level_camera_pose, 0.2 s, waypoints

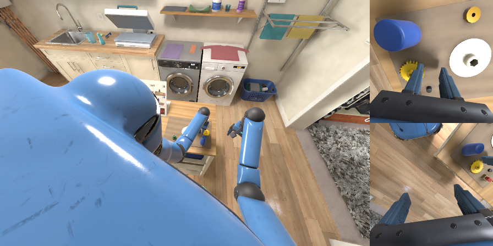R 303 648 330, 0 100 0, -67 0 74, 94. L 119 831 495, -1 100 0, -88 -1 47, 36. Base. Camera 886, 0 83 56, 100 0 0
R576662332500600500433500574094 L530708374499600500412499547036 B500500500

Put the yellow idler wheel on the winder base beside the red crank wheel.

L543710374500600500412500547036
